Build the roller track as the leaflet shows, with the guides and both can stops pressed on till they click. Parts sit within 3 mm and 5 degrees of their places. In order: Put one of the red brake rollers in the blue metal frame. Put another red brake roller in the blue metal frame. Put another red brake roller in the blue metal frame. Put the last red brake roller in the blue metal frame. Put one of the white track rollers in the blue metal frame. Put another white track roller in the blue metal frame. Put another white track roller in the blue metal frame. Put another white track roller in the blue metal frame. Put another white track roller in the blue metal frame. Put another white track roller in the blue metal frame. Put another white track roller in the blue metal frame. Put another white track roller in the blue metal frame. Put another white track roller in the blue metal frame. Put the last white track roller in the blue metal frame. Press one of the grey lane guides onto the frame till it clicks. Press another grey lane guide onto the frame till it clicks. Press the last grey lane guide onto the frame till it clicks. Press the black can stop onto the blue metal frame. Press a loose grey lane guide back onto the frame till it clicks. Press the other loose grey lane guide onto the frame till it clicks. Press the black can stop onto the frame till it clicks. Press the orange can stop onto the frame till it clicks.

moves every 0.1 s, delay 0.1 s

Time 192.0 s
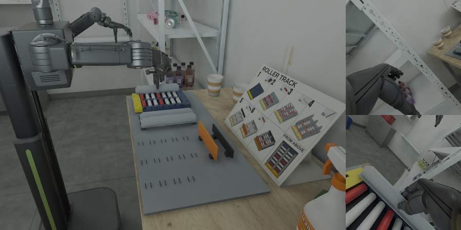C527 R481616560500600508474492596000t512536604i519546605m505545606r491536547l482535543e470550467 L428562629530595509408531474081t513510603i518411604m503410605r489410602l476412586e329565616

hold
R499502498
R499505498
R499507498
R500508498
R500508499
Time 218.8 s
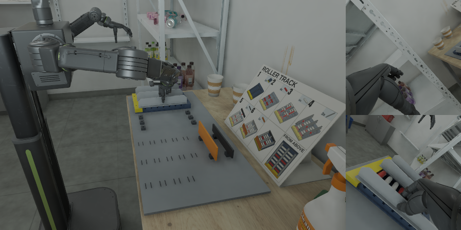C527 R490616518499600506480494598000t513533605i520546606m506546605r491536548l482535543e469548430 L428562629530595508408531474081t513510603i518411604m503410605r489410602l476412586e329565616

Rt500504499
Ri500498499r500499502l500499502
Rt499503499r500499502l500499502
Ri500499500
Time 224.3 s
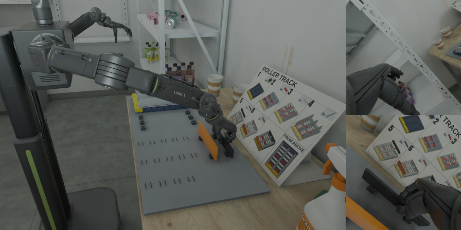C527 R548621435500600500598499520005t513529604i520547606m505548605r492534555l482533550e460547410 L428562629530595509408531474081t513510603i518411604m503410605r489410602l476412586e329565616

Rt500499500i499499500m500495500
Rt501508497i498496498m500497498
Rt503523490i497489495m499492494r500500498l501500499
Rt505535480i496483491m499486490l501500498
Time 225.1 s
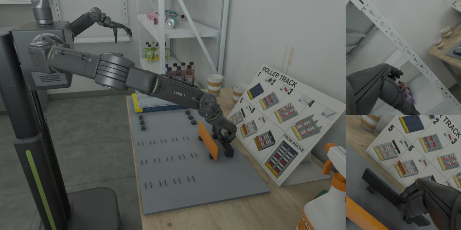C527 R548621435500600500598499520000t513532604i519545605m505545604r492534552l482533547e460547410 L428562629530595509408531474081t513510603i518411604m503410605r489410602l476412586e329565616

Rm498484490r500500498l500501498
hold
Rr500500498l500501498
hold
Rr500501498l500501498
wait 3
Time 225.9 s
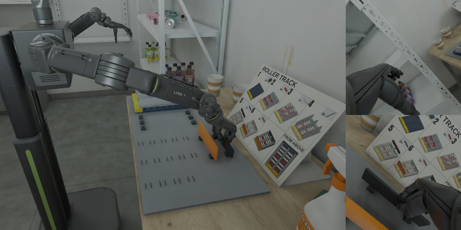C527 R548621435500600500598499520000t513532604i521545605m505545604r492535548l482535543e460547410 L428562629530595509408531474081t513510603i518411604m503410605r489410602l476412586e329565616

R498498500r500501499
R498495500
R498493500
R498490501
R496485507
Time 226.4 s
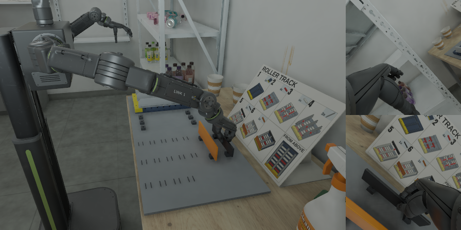C527 R548620435500600500598499520000t513532604i521545605m505545604r492536547l482535543e460547409 L428562629530595509408531474081t513510603i518411604m503410605r489410602l476412586e329565616

R494480516
R488479535
R483481554
R479484571
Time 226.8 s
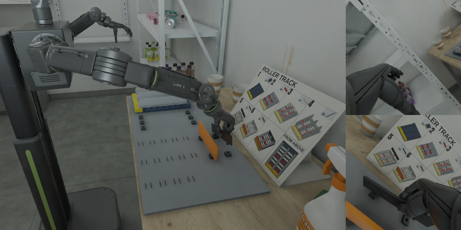C527 R547614439501600500598499519000t509532603i520544605m505544604r492536547l482535543e459543408 L428562628530595509408531475081t513510603i518411604m503410605r489410602l476412586e329565616

R477490580
R478492582t514535480i496485492
R478488576
R477488572e514490533
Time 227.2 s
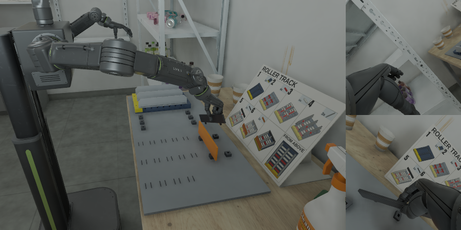C527 R540611465500600500598500520000t503532603i519541604m505545604r492536547l482535543e463539414 L428563630530595508408531474081t513510603i518411604m503410605r489410602l476412586e329565616

R476488571e515491538
R477490572e515491544
R477492574500500501500
R477493575
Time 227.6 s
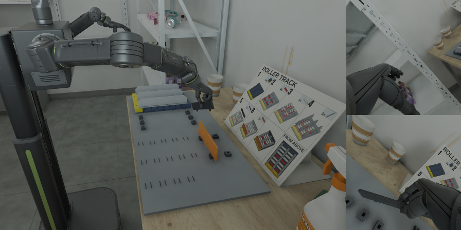C527 R533607488500600500598499520000t503532603i519541604m505545604r492536547l482535543e467536425 L428562629530595509408531474081t513510603i518411604m503410605r489410602l476412586e329565616

R476492575
R476493574e507497556
R476494574
R475497578501499500500
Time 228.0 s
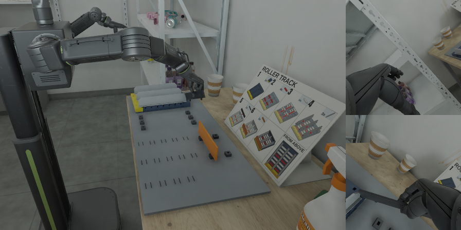C527 R526605515500600500598500520000t502533602i518540604m506545604r492536547l482535542e471535446 L428562628530595509408531474081t513510603i518411604m503410605r489410602l476412586e329565616

R476498577
R479506567e494510558
R483514553
R488521533i498490494m498483489
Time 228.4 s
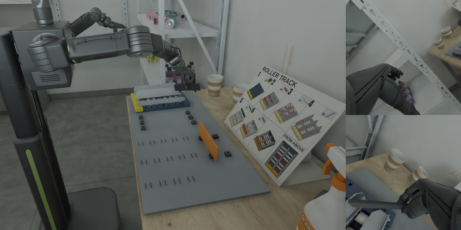C527 R519606538499600500598501521000t501533602i518538603m506545604r492536547l482535543e470538466 L428562629530595508408531474081t513510603i518411604m503410605r489410602l476412586e329565616

R494522516
R497517506
R496512504
Rt518530482m498481487
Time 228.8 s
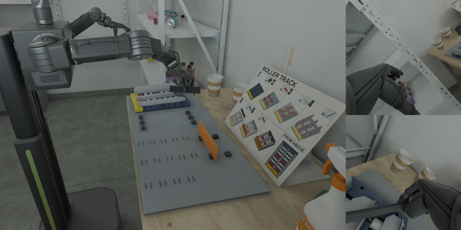C527 R518612542499600500598501520000t499537600i518537602m506546605r492536547l482535542e470541470 L428562628530595509408531475081t513510603i518411604m503410605r489410602l476412586e329565616

Rt519526485i499493496m497478485
Rt518527484i498490495m497480488
hold
hold
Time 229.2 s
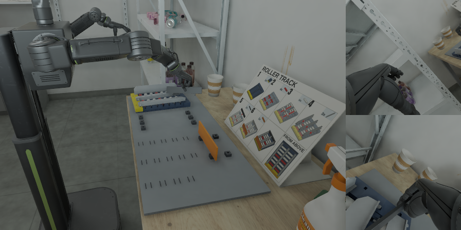C527 R518612543500600500598500521000t498540599i517534601m507547605r492536547l482535542e470542471 L428562629530595508408531474081t513510603i518411604m503410605r489410602l476412586e329565616

hold
R499499499
hold
hold
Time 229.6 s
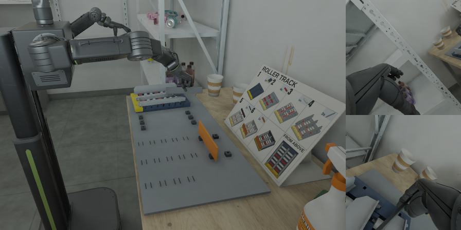C527 R518613543500600500598500521000t498541599i517532600m507547605r492536547l482535542e470542471 L428562629530595508408531474081t513510603i518411604m503410605r489410602l476412586e329565616

hold
R500499497
hold
hold
hold
